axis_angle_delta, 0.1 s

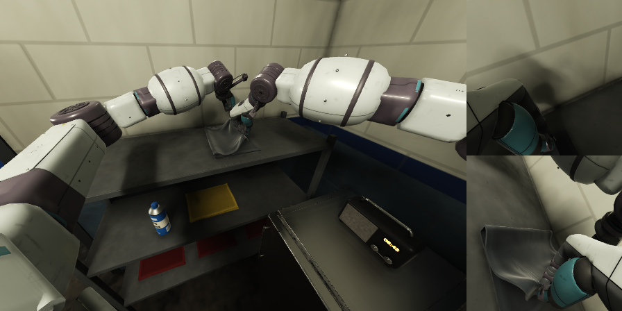R 702 250 1285, 40 -9 -91, 25 97 2, 0, tips 21 53 153, 24 74 155, 9 56 79. L 850 381 1291, 23 -21 -95, -75 -66 -3, 0, tips 22 -43 154, 26 -63 155, 9 -56 78. Head 25 33. Camera 117 38 1563, 76 35 -54, 42 -91 0

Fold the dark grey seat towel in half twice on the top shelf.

right position: 0.2 -0.3 -0.3; gripper: 0.1; thumb: 0.4 2.8 -1.2; index: 0.6 -3.0 -1.3
left position: 0.2 -0.2 -0.3; rotation: -0.14 -0.82 -0.55 0.2; thumb: 0.2 -3.3 -1.2; index: 0.5 3.0 -1.4; middle: 0.0 0.0 0.0
